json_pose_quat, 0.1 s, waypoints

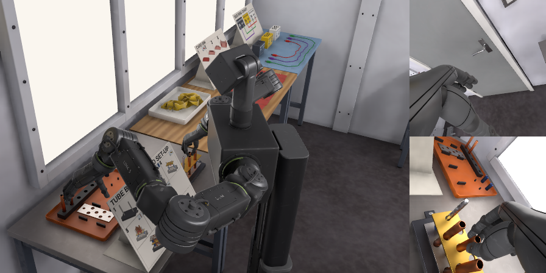R 146 -501 964, 4 -1 -100, 100 2 4, 6, tips 12 29 105, 20 47 106, 5 48 105, -9 37 47, -18 35 43. L 493 165 1297, 0 0 -100, -100 0 0, 81, tips 13 10 103, 18 -89 104, 3 -90 105, -11 -90 102, -24 -88 86. Base. Camera 322 1102 2071, -13 -84 -53, -99 12 4
{"right": {"position": [0.146, -0.501, 0.964], "rotation": [0.019, 0.701, 0.713, 0.012], "gripper": 0.006, "thumb": [0.012, 0.029, 0.105], "index": [0.020, 0.047, 0.106], "middle": [0.005, 0.048, 0.105], "ring": [-0.009, 0.037, 0.047], "little": [-0.018, 0.035, 0.043]}, "left": {"position": [0.493, 0.165, 1.297], "rotation": [0.001, 0.707, -0.707, -0.001], "gripper": 0.081, "thumb": [0.013, 0.010, 0.103], "index": [0.018, -0.089, 0.104], "middle": [0.003, -0.090, 0.105], "ring": [-0.011, -0.090, 0.102], "little": [-0.024, -0.088, 0.086]}, "base": [0.000, 0.000, 0.000]}

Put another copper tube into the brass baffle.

{"right": {"position": [0.146, -0.501, 0.965], "gripper": 0.000, "thumb": [0.014, 0.035, 0.103], "index": [0.020, 0.043, 0.105], "middle": [0.005, 0.046, 0.104], "ring": [-0.009, 0.036, 0.047]}, "left": {"position": [0.493, 0.166, 1.297]}, "base": [0.001, 0.000, 0.000]}
